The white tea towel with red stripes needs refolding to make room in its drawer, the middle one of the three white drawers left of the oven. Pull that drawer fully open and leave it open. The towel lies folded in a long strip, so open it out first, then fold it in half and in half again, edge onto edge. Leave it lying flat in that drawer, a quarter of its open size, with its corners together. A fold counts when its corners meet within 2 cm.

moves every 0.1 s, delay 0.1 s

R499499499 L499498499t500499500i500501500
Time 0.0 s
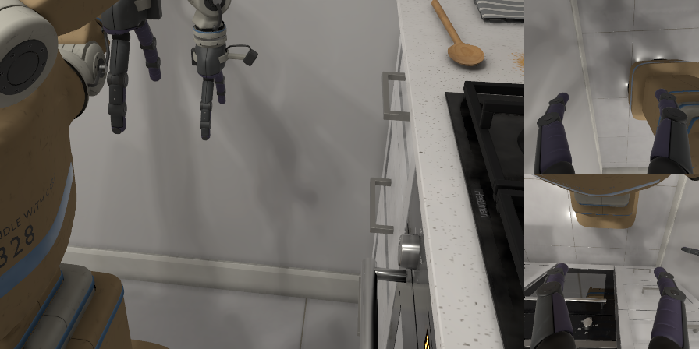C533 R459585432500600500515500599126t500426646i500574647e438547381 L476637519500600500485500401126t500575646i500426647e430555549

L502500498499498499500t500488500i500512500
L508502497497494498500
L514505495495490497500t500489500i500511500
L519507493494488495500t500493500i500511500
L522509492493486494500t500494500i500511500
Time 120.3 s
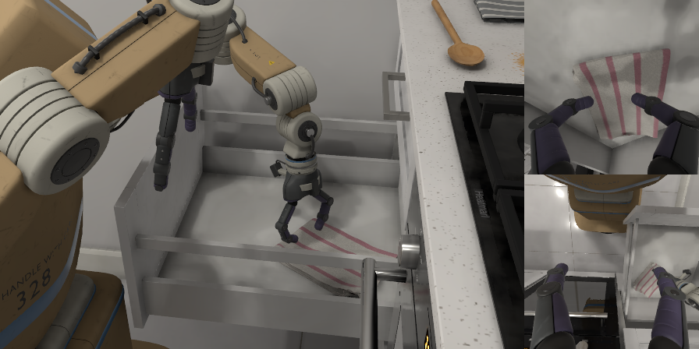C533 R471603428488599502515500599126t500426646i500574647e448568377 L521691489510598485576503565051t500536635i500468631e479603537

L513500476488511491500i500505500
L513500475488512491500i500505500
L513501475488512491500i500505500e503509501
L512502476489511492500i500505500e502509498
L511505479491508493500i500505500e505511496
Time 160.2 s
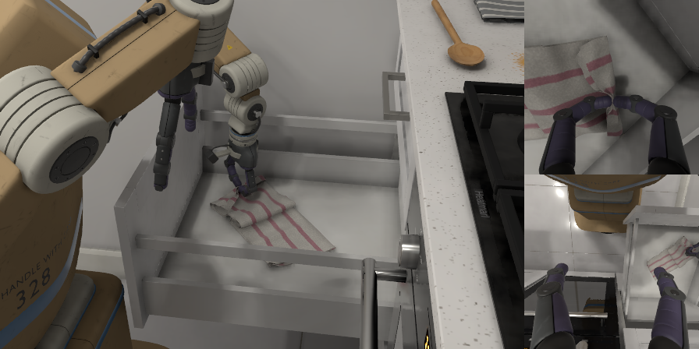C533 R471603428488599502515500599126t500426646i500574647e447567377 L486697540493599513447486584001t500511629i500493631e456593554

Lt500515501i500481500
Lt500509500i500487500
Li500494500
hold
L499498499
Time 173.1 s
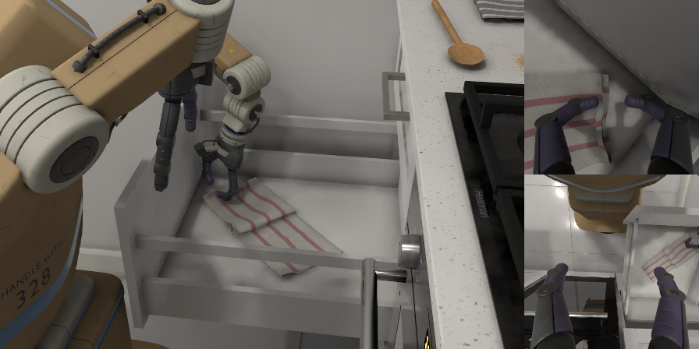C533 R471603428488599502515500599126t500426646i500574647e448567377 L472699542470595500446483583034t500526630i500475630e453599557

L509496501492502492500e484499507
L509498500493502492500e487503506
L508501499495501494500
L506502499497500497500
L503502499
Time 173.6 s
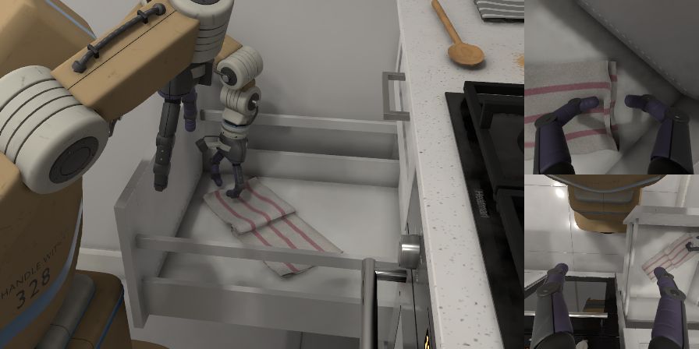C533 R471603428488599502515500599126t500426646i500574647e448567377 L477699541482598490448499585034t500526630i500475630e446600561

hold
hold
L499498500
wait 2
L499501500
L499503500
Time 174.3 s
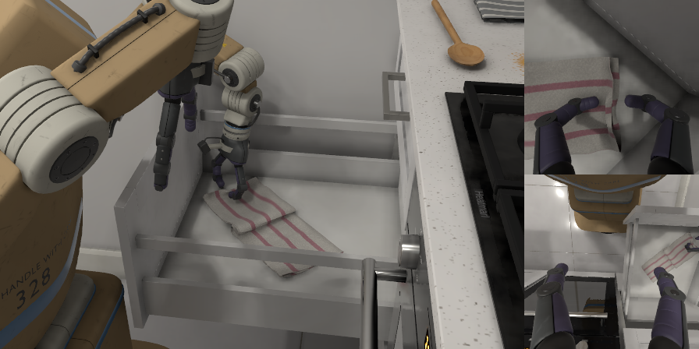C533 R471603428488599502515500599126t500426646i500574647e448567377 L478700541482598489448500585034t500526630i500475630e446601561

hold
hold
L498500500
Li500499501
Li500499502
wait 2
L499500499t500495500i500504501
L500500498
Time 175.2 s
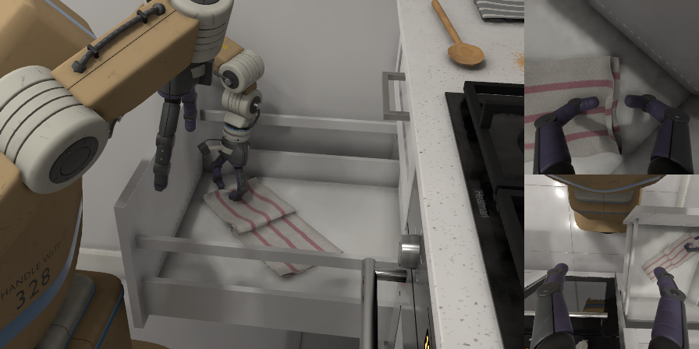C533 R471603428488599502515500599126t500426646i500574647e448567377 L478701541482598489448500585034t500526630i500475630e447602561

L500500497i500504501
L500499497t500497500i500504501
L500499497i500504501
L500499497t500498500
L500499497t500497500i500503501
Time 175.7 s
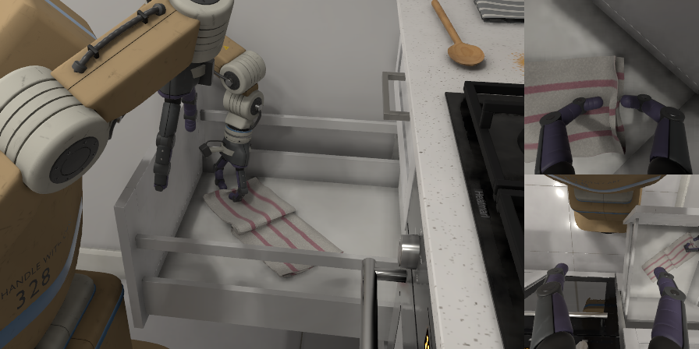C533 R471603428488599502515500599126t500426646i500574647e448567377 L479701540482598489448500585021t500520630i500482629e448602561

L501499497t500497500i500503501
L501499496t500497501i500503502
L500499496t500497501i500503502
L500499497t500497501i500503502
L500499497t500496500i500503501
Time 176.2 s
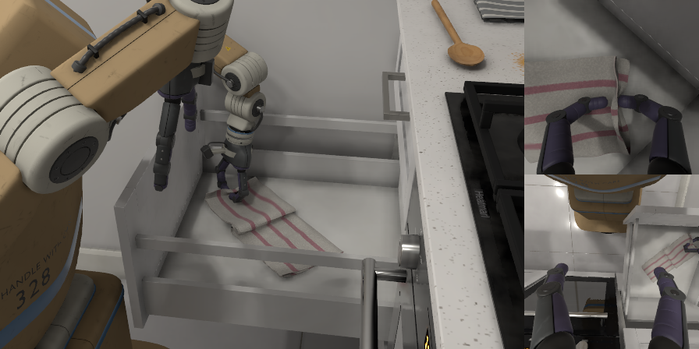C533 R471603428488599502515500599126t500426646i500574647e448567377 L480701538482598490448500585011t500516630i500488629e450601560

Lt500496500i500504501
Lt500496500i500504501
L499500499t500496500i500504501
Lt500496500i500504501
Lt500496500i500499501
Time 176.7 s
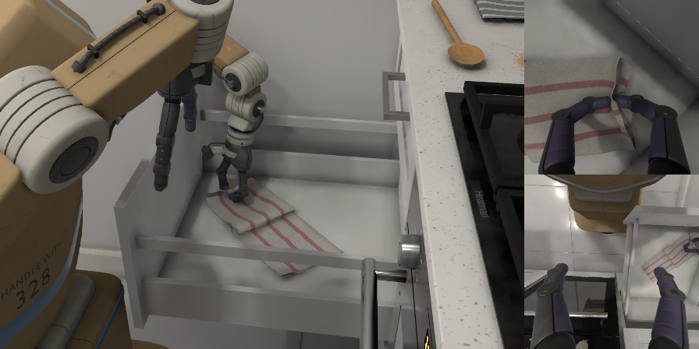C533 R471603428488599502515500599126t500426646i500574647e448567377 L480701538482598489448500585001t500511630i500493630e450601559

Lt500500499i500500501
Lt500498498i500504498
L499498499t500496498i500507497
L499496500t500495497i500508496
L499491499i500507497
L499485498t500497498i500505498
